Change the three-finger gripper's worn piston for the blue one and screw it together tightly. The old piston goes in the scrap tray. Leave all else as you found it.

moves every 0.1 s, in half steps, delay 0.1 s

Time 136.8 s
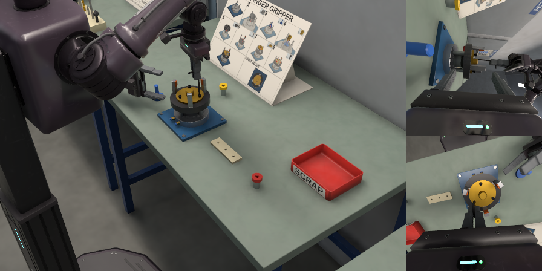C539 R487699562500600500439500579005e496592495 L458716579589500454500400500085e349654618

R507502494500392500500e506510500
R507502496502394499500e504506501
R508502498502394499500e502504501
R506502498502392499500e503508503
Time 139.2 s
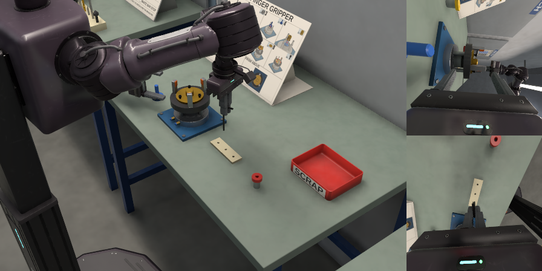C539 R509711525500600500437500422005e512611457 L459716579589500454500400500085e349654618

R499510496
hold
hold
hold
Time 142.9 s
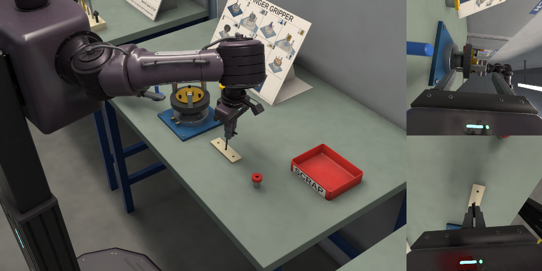C539 R511726523491599507438500422005e514623452 L458716579589500454500400500085e349654618

R498500499
hold
R500490500499500498506
R503450495
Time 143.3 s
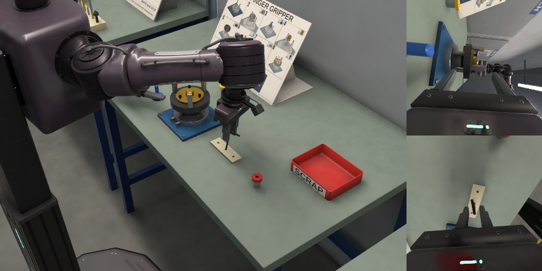C539 R511725523492599506437500422031e514622452 L458716579589500454500400500085e349654618

R505408495500500500494
R506388500500506500500
R509394516502518499500e491460496 L503498495
R519428553509550495500 L527498484
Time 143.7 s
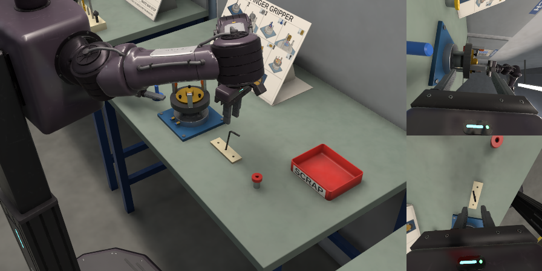C539 R512704524493599508433501426024e511615447 L459716579589500454500400500085e350654618

R532468584515582494500 L551498473
R541492601522600498500 L560500468
R545498606529604500500 L554500472
R543496608535604505500e509516552 L541498476
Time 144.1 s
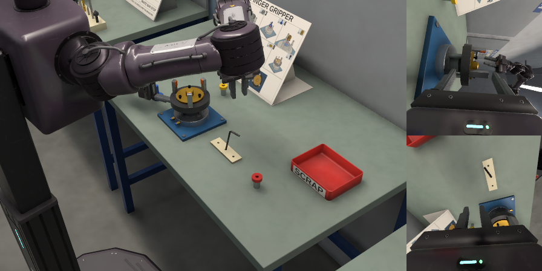C539 R521700545506597524401509488025e513616456 L471716573589500454500400500085e358659618

R539502601536598509500 L524496481500500500460
R528534575529572506500 L510496491500500500460
R517564545520544505500 L501498498500500500460
R507548519511520501500
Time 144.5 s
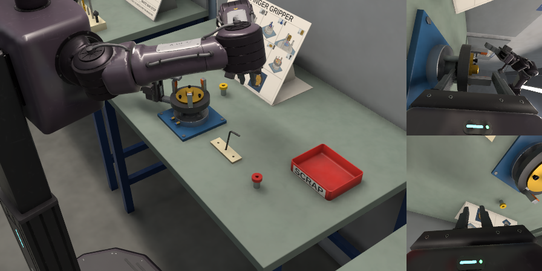C539 R528707562518592536410501543025e515623465 L474716571589500454500400501078e361660617

R503518503 L499498498502500499460
R498500499502500499500 L498500499502500499460
R497500497 L498500499500500500460
L498500499500500500460
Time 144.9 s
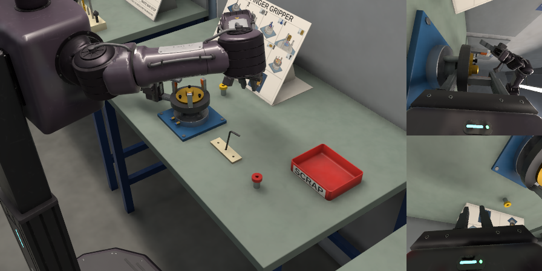C539 R528709562519591537411500545025e515624465 L474715571589500454500400500068e361660617

hold
R499498498
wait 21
L498494499499500498500
L498488499499500496500
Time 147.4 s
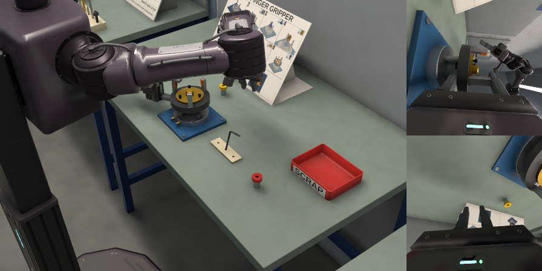C539 R528710562519591537411500545025e515624465 L474715571589500454500400500068e361660617

L498476499
L498464499
L498452499498500492500
L498450499
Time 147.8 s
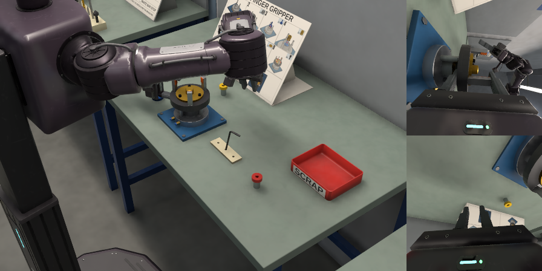C539 R529710562519591537411500545025e515624465 L474711571589501454501400500068e359657618

L498444499
L499438498496500495500e491476507
L499454498e499484504
L499480498
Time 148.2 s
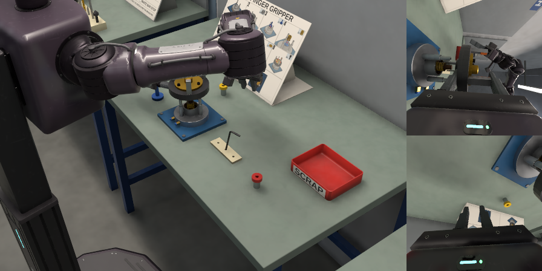C539 R528709563519591537411500545025e515624465 L474702571589500454500400500068e356652620

hold
L499490498
hold
hold
hold
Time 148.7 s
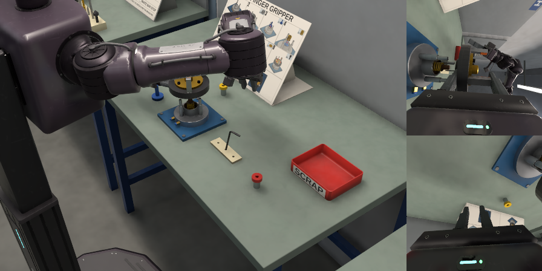C539 R529710562519591537411500545025e515624465 L474702571589500454500400500068e356652620

hold
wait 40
L491492505
L482490516
L468490532
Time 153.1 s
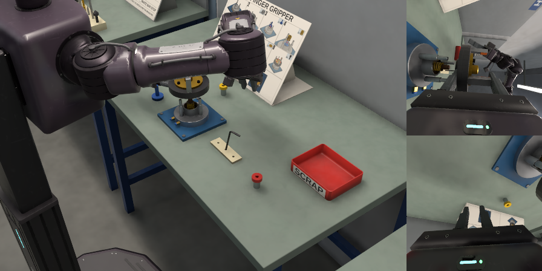C539 R529710562519591537411500545025e515624465 L473702572589500454500400500068e354651620

L454488544
L445488555
L442488558
L440488561
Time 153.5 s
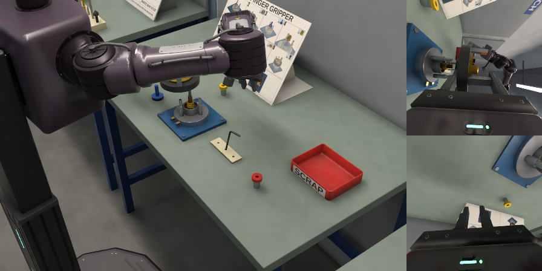C539 R528710563519591537411500545025e515624465 L463701583589500454500400500068e343646618

R491498498 L440488561
R453494503 L440488561
R409490507 L442490558e473486491
R384490510 L448490552
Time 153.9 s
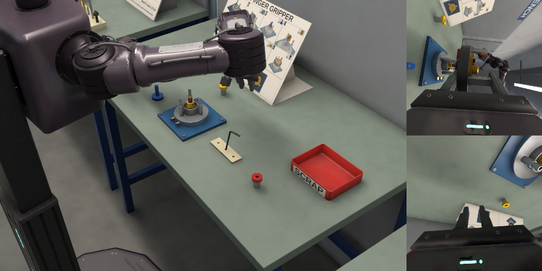C539 R522709563519591537411500545025e515624467 L450700597589500454500400501068e333642615

R379494512e495492549 L456488544
R379498512e491492565 L471490529
R382502509 L485492515
R398518506 L496492501
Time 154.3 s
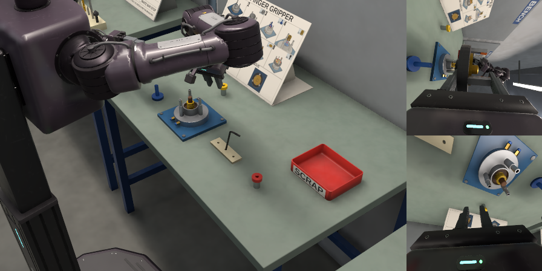C539 R495708567519591537411500545025e513622479 L442699606589500454500400500068e329640614

R420532504
R454524501
hold
hold
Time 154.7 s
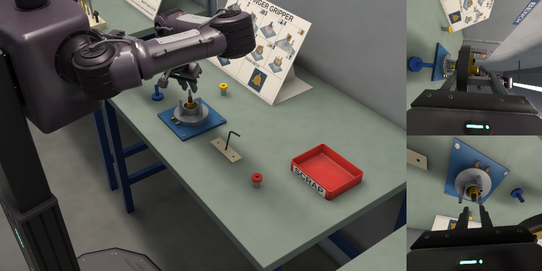C539 R481713568519591537411500545025e511625487 L442699606589500454500400500068e329640614

hold
hold
hold
hold
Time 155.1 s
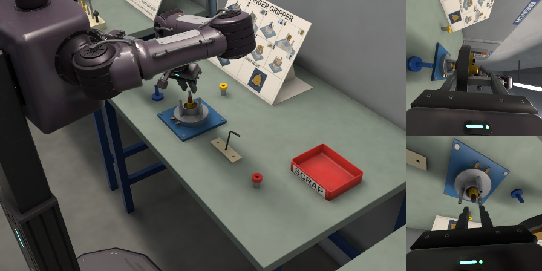C539 R481713568519591537411500545025e511625487 L442699606589500454500400500068e329640614

hold
hold
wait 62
R499502496
R499524496
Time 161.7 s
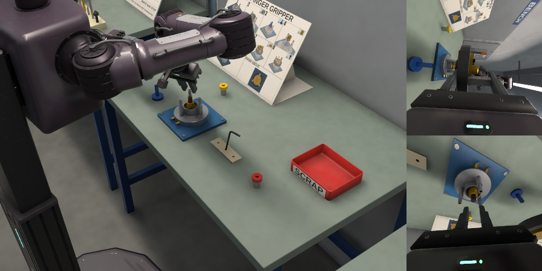C539 R481713568519591537411500545025e511625487 L442699606589500454500400500068e329640614

R499546496
R500544494
R501528496
R499514496
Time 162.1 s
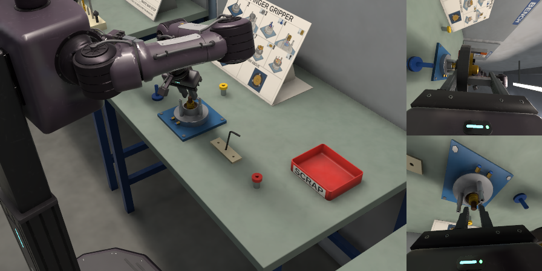C539 R481722568519591537411500545025e511630488 L442699606589500454500400500068e329640614

hold
hold
R499498496500500500476
hold
hold
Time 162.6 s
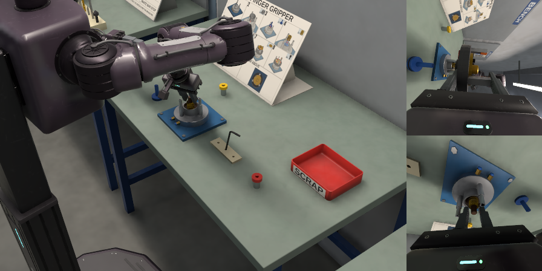C539 R481723568519591537411500545025e511631488 L442699606589500454500400500068e329640614

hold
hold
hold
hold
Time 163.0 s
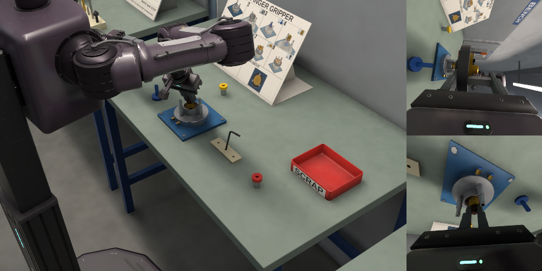C539 R481723568519591537411500545013e511631488 L442699606589500454500400500068e329640614

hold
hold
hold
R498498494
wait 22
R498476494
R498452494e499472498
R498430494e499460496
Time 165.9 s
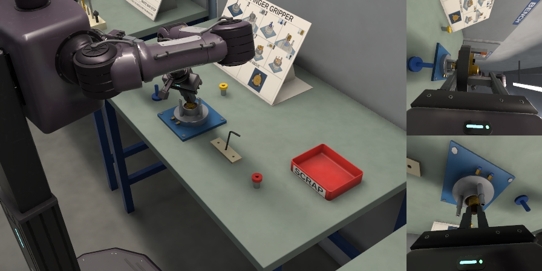C539 R481718568519591537411500545013e512628487 L442699606589500454500400501068e329640614

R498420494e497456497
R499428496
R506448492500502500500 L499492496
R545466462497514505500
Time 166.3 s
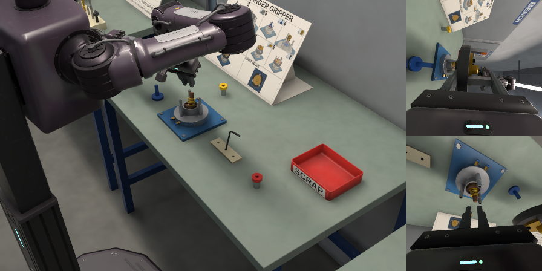C539 R481705567519591537411500545010e511620485 L442699606589500454500400500068e329640614

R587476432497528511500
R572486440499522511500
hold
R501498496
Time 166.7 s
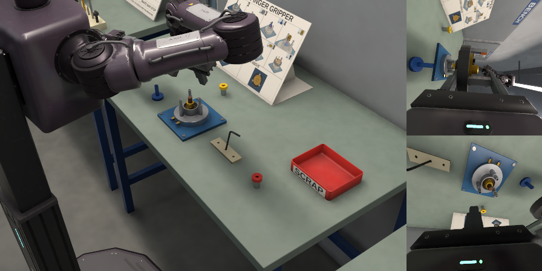C539 R494701557518593533418495557000e514620470 L442699606589500454500400500068e329640614

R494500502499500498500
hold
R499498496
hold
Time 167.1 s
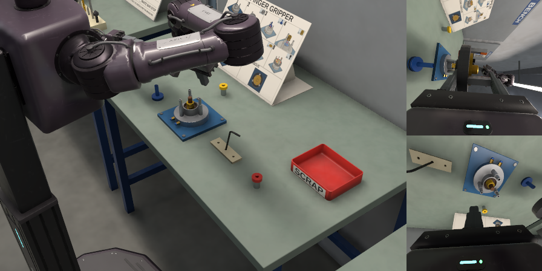C539 R494701558519593533418496557000e514620471 L441699607589500454500400501068e329640614

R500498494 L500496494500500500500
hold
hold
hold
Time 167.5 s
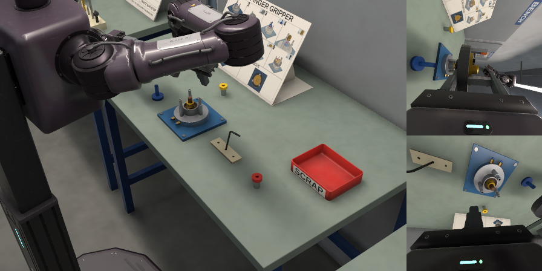C539 R494701558519592533418496557000e514620471 L442700606589502454502400500068e329640614

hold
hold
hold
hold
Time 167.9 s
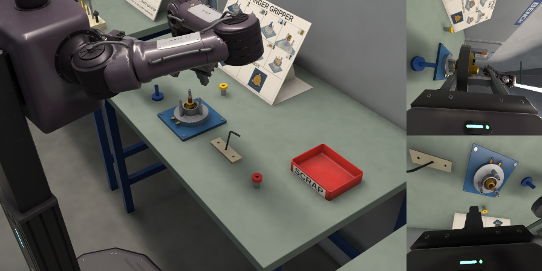C539 R494701558519593533418496557000e514620471 L442700606589502454502400500068e329640614

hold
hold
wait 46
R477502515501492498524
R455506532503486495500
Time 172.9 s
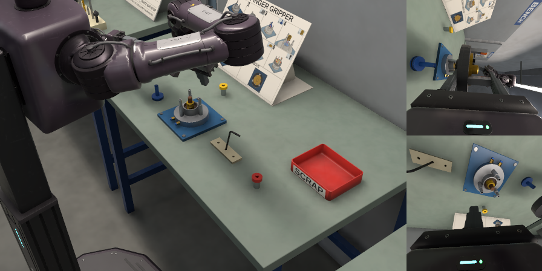C539 R494701558519592533418496557000e514620473 L442700606589502454502400500068e329640614

R446518538502484493500
R452534537502486493500
R465550524503490495500
R480554510503494497500
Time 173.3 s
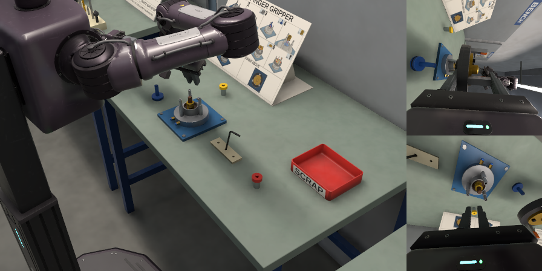C539 R483707567519591537412499547024e512623485 L441700607589502454502400500068e329640614

R492534500
R497508497
hold
hold
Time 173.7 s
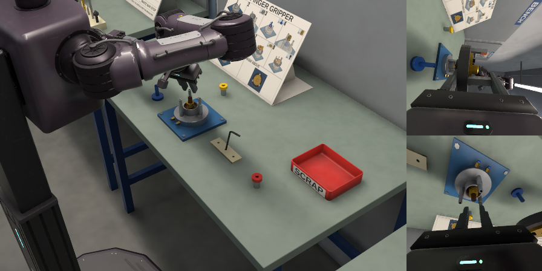C539 R481713568519591538411500546024e512626486 L442700606589502454502400500068e329640614

hold
hold
hold
hold
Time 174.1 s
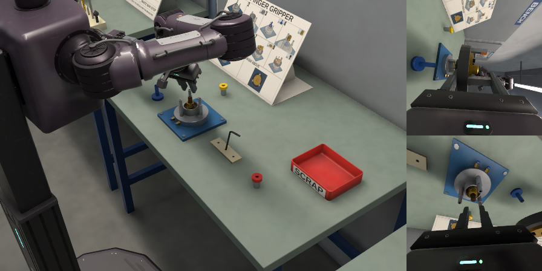C539 R481713568519591538411500546024e512626486 L442700606589502454502400500068e329640613

hold
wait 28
R499526496
R499550496499500498500e496522514
R499546496
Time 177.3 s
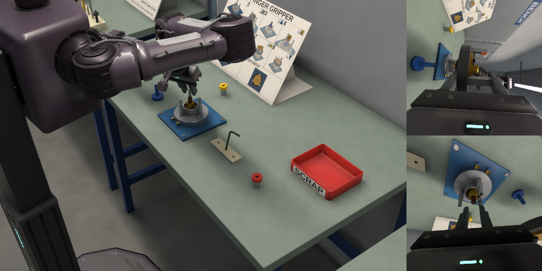C539 R481719568520591537411500546024e511629488 L442700606589502454502400500068e329640614

R501530496
R499514496
R499502496
hold
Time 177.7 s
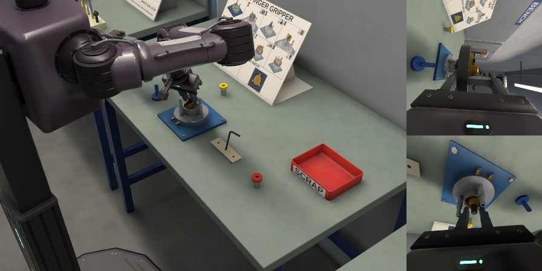C539 R481723568520591537411501546024e511631488 L442700606589502454502400500068e329640614

R499498496500500500476
hold
hold
hold
hold
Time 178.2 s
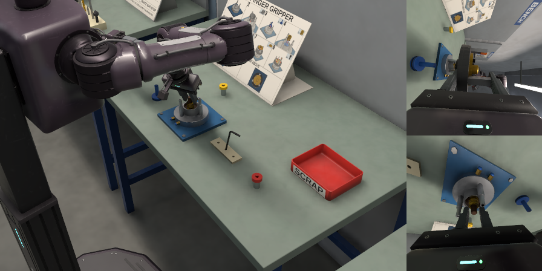C539 R481723568520591537411501546015e511631489 L442700606589502454502400500068e329640614

hold
hold
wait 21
R499476496
R499452496
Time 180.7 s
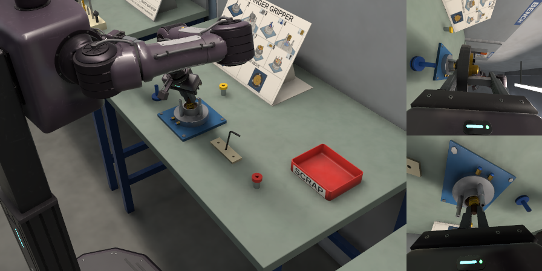C539 R481721568520591537411501546013e511630488 L442700606589502454502400500068e329640614

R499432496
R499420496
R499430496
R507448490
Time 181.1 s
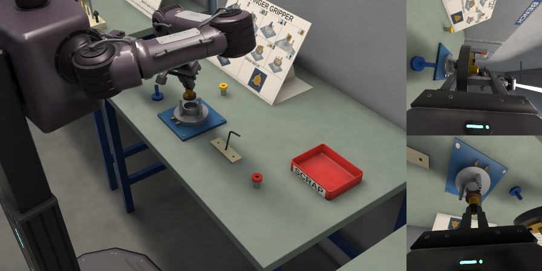C539 R481706568520591537411501546013e511622486 L442700606589502454502400500068e329640614

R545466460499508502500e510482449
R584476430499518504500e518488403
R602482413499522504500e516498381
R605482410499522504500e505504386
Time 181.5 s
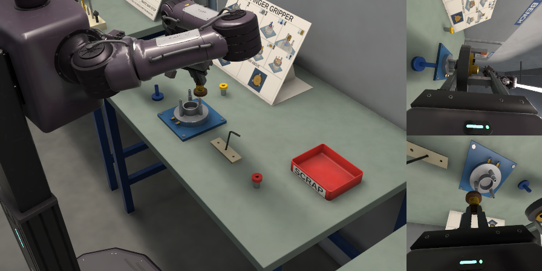C539 R496700556521591534417499555013e514620467 L442700606589502454502400500068e329640614

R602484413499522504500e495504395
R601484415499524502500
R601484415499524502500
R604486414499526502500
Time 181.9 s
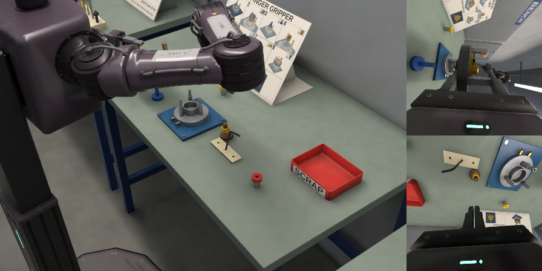C539 R519697537524592530428497569000e512622444 L442700606589502454502400500068e329640613

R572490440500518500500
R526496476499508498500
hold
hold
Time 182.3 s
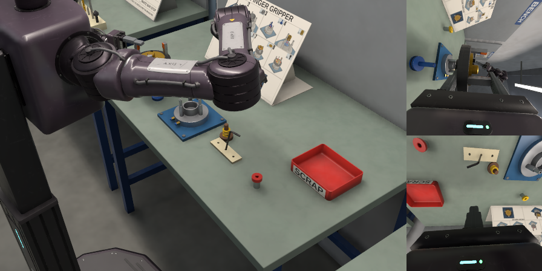C539 R529696530527592527434497575000e510623437 L442700606589502454502400500068e329640613

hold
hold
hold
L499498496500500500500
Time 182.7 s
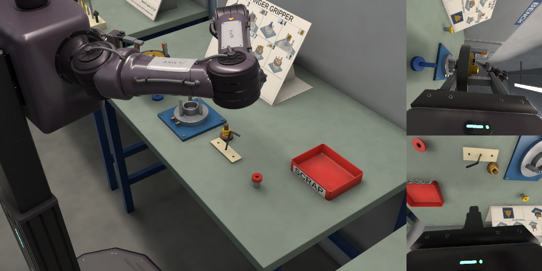C539 R529696530527592527434497575000e510623438 L442700606589502454502400500068e329640613

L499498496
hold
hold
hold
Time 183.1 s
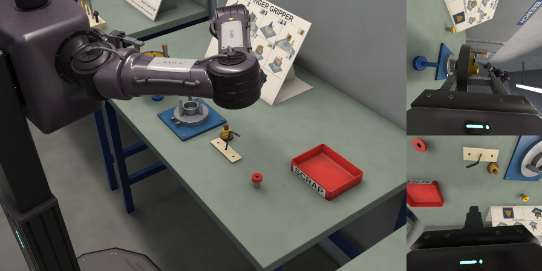C539 R529696530527592527434497575000e510623438 L442701606589504454504400499068e329640613

hold
hold
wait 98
R474514512499516498530 L499488496498500494500
R450528529499532498500 L499486496498500492500
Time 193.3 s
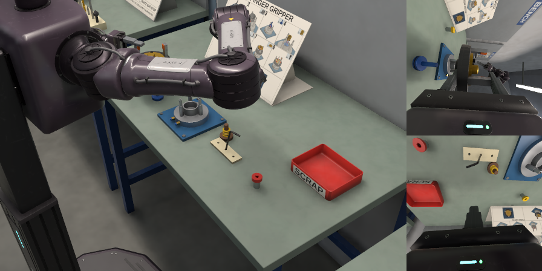C539 R527697531529592526437498578000e511623440 L442701606589504454504400499068e329640613

R438534538499538496500e523488604 L498486499496500493500
R438534537499538496500e515474616 L498486501496500493500
R445534532500536494500e505470619 L498486499495500491500
R453538526502532493500e495470612 L498486494
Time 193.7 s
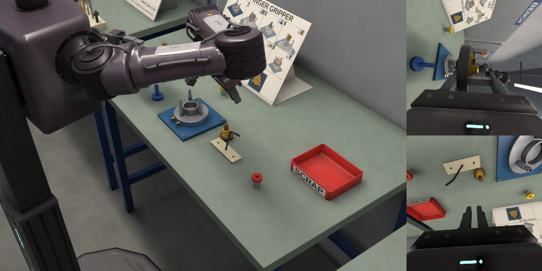C539 R514705540537591516461500592026e514618464 L442699607589500454501400500068e329640613

R470548513501520498500e491484584 L498488492
R486554502502510499500e495508549
R497560497
R498560494
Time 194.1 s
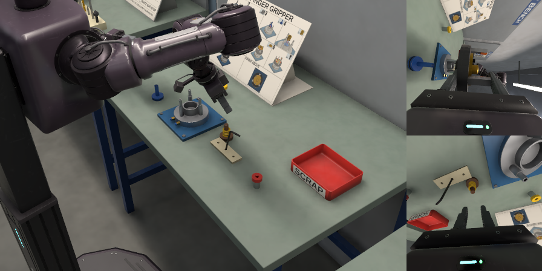C539 R510718542540591513471500596030e513619476 L441699606589500454501400501068e329640613

R499536496500500500500
L499492496498500494500
hold
hold
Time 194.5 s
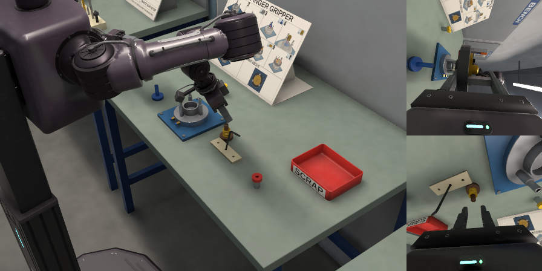C539 R510722542540591512471500596030e513622478 L442699606589500454500400501068e329640613

hold
L501490496
hold
hold
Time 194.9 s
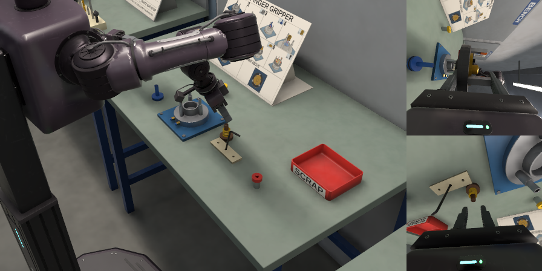C539 R510722542540591512471500596030e513622478 L442699606589500454500400501068e329640613

hold
hold
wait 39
R501526496500500500494
R501552496
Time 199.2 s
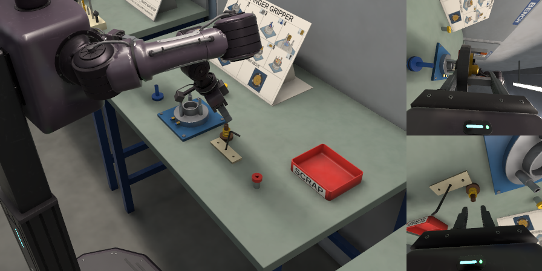C539 R510724542540591512471500596030e513623478 L441699606589500454500400501068e329640613

R501550496
R499532496
R499514496
hold
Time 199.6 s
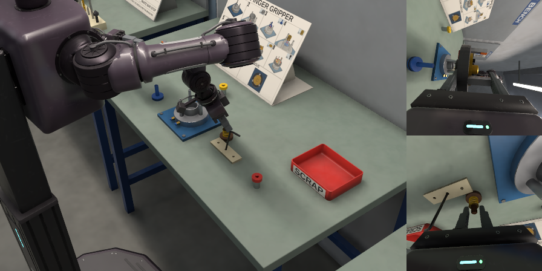C539 R510732542540591512471500596024e513627480 L442699606589500454500400501068e329640613

R499498496500500500476
hold
hold
hold
